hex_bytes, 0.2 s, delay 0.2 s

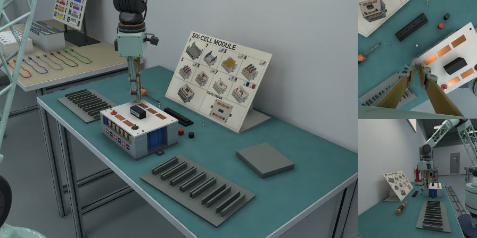R -154 553 1244, 0 100 2, -7 2 -100, 15. Camera 668, 0 46 89, 100 0 0

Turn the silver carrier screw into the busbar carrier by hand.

82874980280080080DEF8
